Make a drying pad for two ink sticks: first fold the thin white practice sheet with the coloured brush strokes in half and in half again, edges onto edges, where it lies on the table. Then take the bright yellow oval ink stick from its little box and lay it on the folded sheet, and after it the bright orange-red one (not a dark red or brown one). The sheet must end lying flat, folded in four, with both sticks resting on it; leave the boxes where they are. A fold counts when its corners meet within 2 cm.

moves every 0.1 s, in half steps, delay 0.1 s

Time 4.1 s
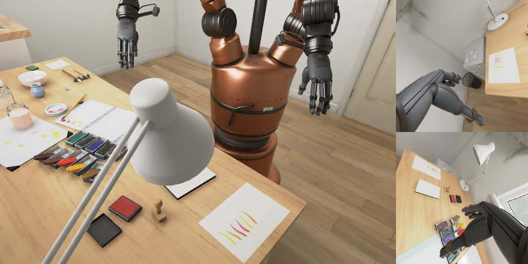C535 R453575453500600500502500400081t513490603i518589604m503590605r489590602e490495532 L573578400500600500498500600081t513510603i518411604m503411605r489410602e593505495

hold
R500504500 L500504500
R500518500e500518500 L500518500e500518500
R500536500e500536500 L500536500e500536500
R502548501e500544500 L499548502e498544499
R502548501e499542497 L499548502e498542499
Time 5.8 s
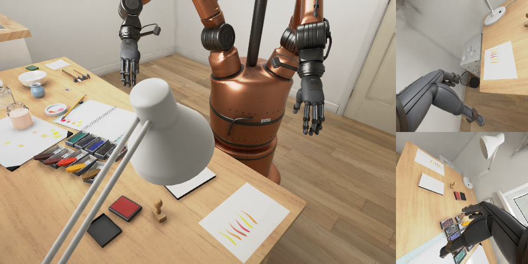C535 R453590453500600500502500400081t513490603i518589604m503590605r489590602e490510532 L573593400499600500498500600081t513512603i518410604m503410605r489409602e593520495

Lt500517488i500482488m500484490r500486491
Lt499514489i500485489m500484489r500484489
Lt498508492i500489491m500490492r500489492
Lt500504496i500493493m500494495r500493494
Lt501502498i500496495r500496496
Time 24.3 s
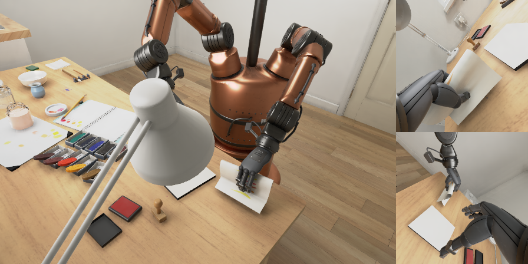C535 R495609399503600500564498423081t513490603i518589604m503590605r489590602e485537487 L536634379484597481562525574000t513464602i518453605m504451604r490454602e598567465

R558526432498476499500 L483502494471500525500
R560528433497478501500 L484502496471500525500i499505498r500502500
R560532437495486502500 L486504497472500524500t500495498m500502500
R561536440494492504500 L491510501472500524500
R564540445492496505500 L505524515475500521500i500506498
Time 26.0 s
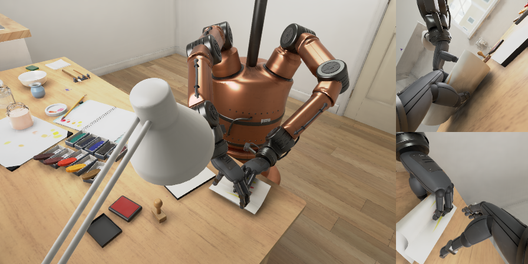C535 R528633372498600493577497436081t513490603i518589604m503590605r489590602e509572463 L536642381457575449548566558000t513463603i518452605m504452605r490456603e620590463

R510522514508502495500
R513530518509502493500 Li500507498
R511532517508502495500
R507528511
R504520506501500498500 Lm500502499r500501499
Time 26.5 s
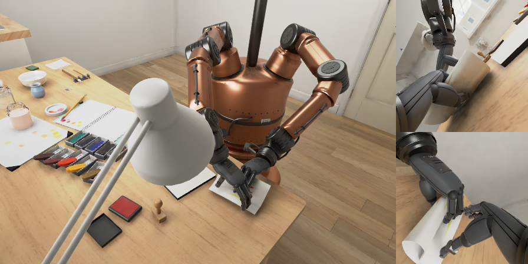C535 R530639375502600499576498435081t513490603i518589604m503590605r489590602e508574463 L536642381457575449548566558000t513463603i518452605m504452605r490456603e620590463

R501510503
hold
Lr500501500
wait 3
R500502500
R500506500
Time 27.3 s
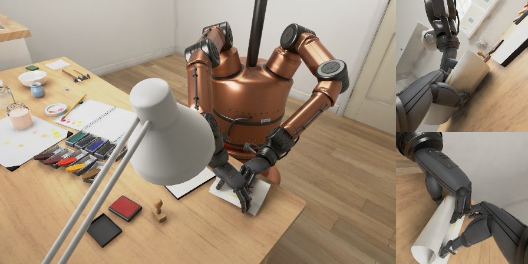C535 R531642376503600500576498435081t513490603i518589604m503590605r489590602e508575463 L536642381457575449548566558000t513463603i518452605m504453604r489457602e620590463

R500510500
R500510500
R500510500
R499510502
R499512502
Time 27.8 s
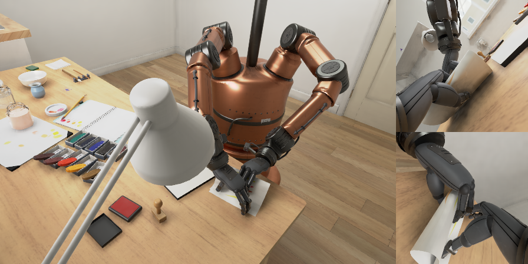C535 R531644376503600499576498435081t513489603i518589604m504589605r489590602e508577462 L536642381457575449548566558000t513463603i518452605m504453604r489457602e620590463

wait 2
R499514502
Rm499501500 Lt500496499i499505498m499500500r500499500
Rt499501500 Lt500505500i500498499m500495500r500492500
Lt499514502i500491500m500490501r500488500
Rt499502501m499502500 Lt499516501i500489500m500489501r500491500
Lm500493501r500491500
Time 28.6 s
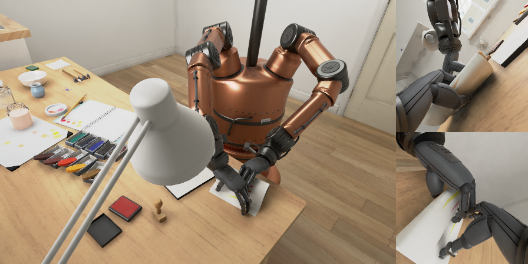C535 R531644375503600499576497435081t513488603i518589604m504589605r489590602e508577462 L536642381457575449548567558012t513471604i518447605m504446605r489448602e620590463

Rt499503501 L500502500t500508500m500497500
Lt500508501
hold
Rm499502501 L501500503t500509502
Rt499503501 L505494508500496500500t500509502
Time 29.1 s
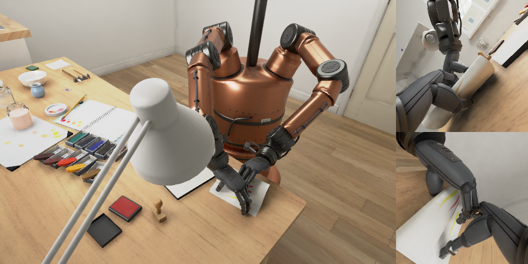C535 R531644375503600499576498435081t513489603i518589604m503590605r489590602e508577462 L536641382457574449547567557022t513476603i517441605m503441605r489442602e620590463

L513490522t500509501
L521490540501496498500t500507501
L528490549504498495500
Rm499502500 L528492551512500490500t500497500
L520494538521500484500t500495499
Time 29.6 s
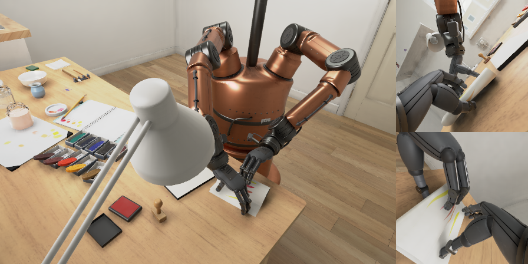C535 R531644375503600499576497435081t513489603i518589604m503590606r489590602e508577463 L541639391461577449547564560032t513486605i517441605m503441605r489441602e626581464

Rm499502499 L507496515527500480500
L499498502530500477500t500497500
L499496497530500477500
L500496496528500476500
Rt499504501 L500496496528500476500
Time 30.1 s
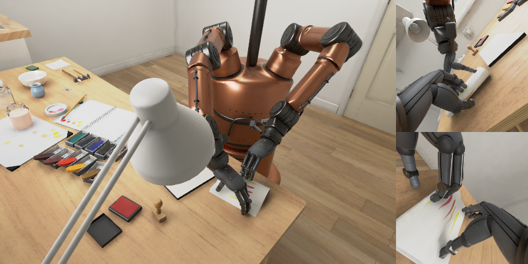C535 R531644376503600499576498435081t513489603i518589604m503590605r489590602e508577462 L543639395477593471557537573026t513480605i517441605m503441605r489441602e618561465

L498498495530498477500
Rt499504501 L497500492530498477500
Rm500501500 L495502492528500476500
L495504492527500478500
L496506494522500481500
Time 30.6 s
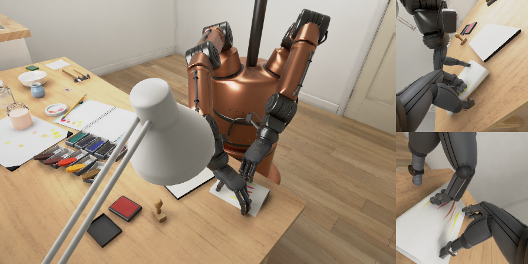C535 R531644376502600499576498435081t513489603i518589604m503590605r489590602e508577462 L543639395498600497562504579026t513480605i517441605m503441605r489441602e592552471

L498506495516500485500
L499504497510500491500
Rm500501501
hold
hold
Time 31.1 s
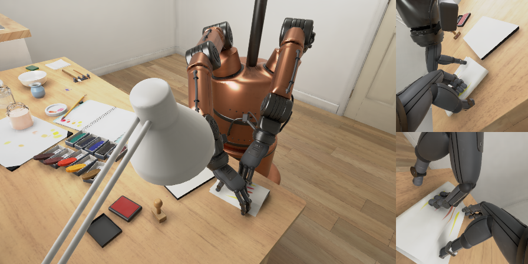C535 R531644376502600499576498435081t513489603i518589604m504590605r489590602e508577462 L543640395507599508561490578026t513480605i517441605m503441605r489441602e583557472

Rt498504501
Rt498505501
Rm499500500 L501502498
hold
Rt499505501
Rt499506501
hold
Rt500507501
Rt500506501
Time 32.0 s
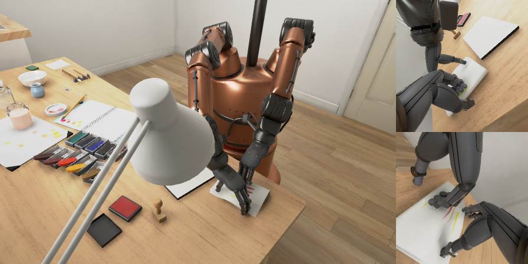C535 R531644376503600499576498435081t512491603i518589604m503591605r489590602e508577462 L543640395507599508561490578026t513480605i517441605m503441605r489441602e583557472

hold
Rt500503500
Rt500502500m499499500
Rt501502500m499498501
Rt501502500
L501500498
hold
Rt501503501 L501502498
hold
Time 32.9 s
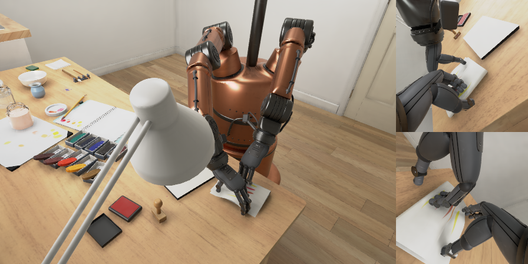C535 R531644375503600499576497435081t512491603i518589604m503590605r489590602e508577462 L543640394507599508561490578026t513480605i517441605m503441605r489441602e583558472

Rt502503501m499498500
hold
hold
Rt502503501
Rm500498501
hold
hold
hold
hold
Rt503502501
Rt503502500
hold
hold
Rt503503501
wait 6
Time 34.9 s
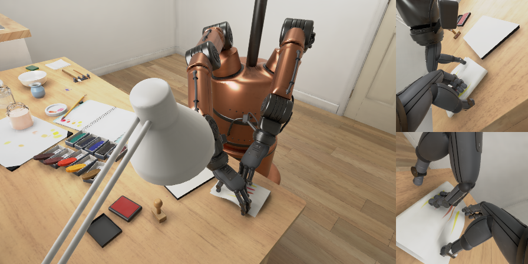C535 R531644375503600499576497435081t513491603i518589604m503590605r489590602e508577462 L543640394507599508561490578026t513480605i517441605m503441605r489441602e583558472

Rt503502501
hold
Rm499497501
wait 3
Rm500498500
hold
Rt503502500
R500512504499500502500
R502510505496500505500t503502500
R504508506494500504500
R504508506494500504500m500497501
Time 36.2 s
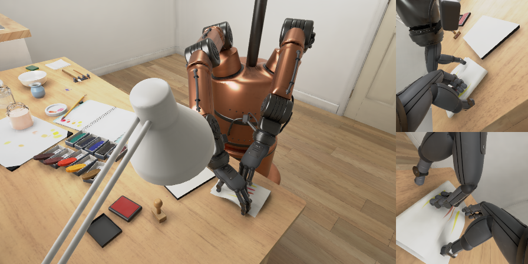C535 R531644376500600497576498435081t513492603i518589604m503590605r489590602e508575463 L543640394507599508561490578026t513480605i517441605m503441605r489441602e583558472

R503508508
R505508508
hold
R504508506
R504508506
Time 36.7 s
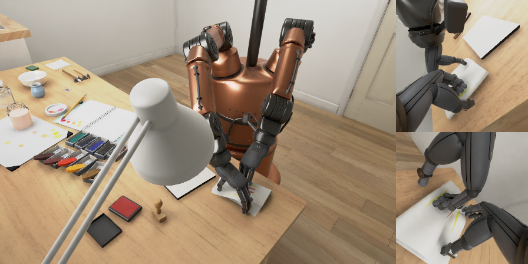C535 R532644376498600495576498435081t513492603i518589604m503589605r489590602e506571464 L543640394507599508561490578026t513480605i517441605m503441605r489441602e583558472

R504508506m501499501
hold
Rt504501501
hold
Rt503501500m502499500
Rt503502500
Rt502502500
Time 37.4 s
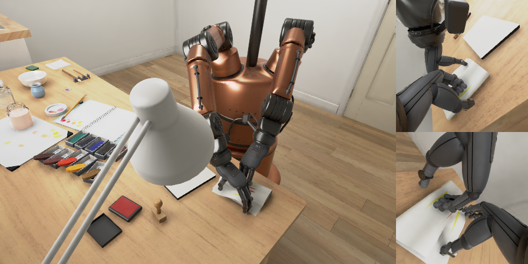C535 R532644377498600494576498435081t514492603i518589604m504589605r489590602e506570464 L543640394507599508561490578026t513480605i517441605m503441605r489441602e583558472

hold
Rt502502501m501499500
hold
Rt501503501
L501500503
Rt501502500m500500501 L503500503
R501506503m500500501 L503498503
R501504503 L504500506
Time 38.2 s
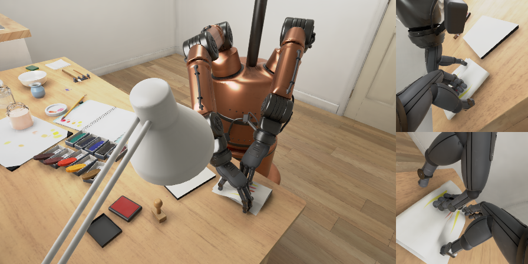C535 R532644377498600495576498435081t514493603i518589604m504590606r489590602e506570464 L543640395507599508561490578026t513480605i517441605m503441605r489441602e583557472

R501502503t501502501m500499500 L504500506
R502500501 L504500506
R502496501 L504500506
R500492500m500500499 L504498506
R499492502t500499500m500501500 L504498506
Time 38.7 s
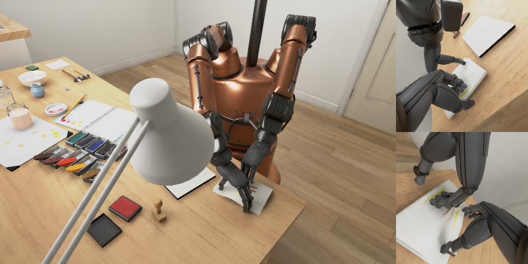C535 R532644377499600495576498435081t514494604i518589604m504589606r489590602e506570464 L544640396507599508561490578026t513480605i517441605m503441605r489441602e584555472

R499494502t499496500 L504500506
R500496500t498496500 L502500505
Rt499497500 L503500503
L503498503
hold
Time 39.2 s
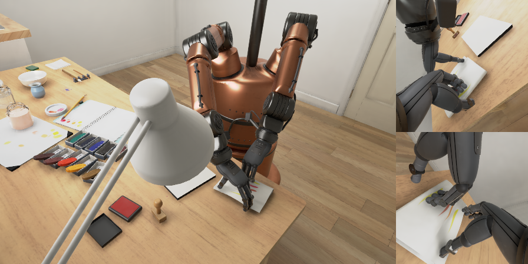C535 R532643377499600495576498435081t513490603i518589604m504590606r489590602e506569464 L545640397507599508561490578026t513480605i517441605m503441605r489441602e585553473

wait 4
L499498502
hold
hold
L501500503
hold
hold
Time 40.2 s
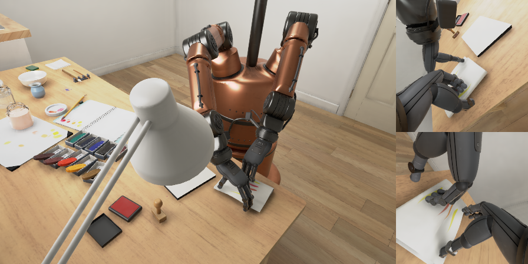C535 R532643377499600495576498435081t513490603i518589604m504590606r489590602e506569464 L545640398507599508561490578026t513480605i517441605m503441605r489441602e585553473

R502496505501494498500
R505496508501488498500
R509496510501484498500
R511498511501482498500
R507500509501486498500
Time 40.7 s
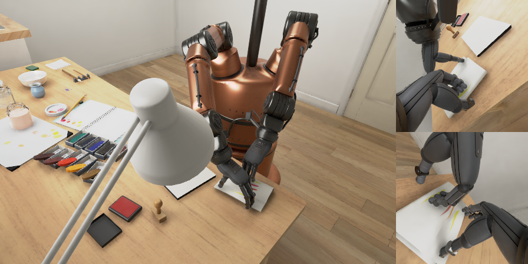C535 R534642379500600496582497443081t513490603i518589604m504590606r489590602e505570464 L545640398507599508561490578026t513480605i517441605m503441605r489441602e585553473

R503504508500490500500
R503504503
hold
hold
hold
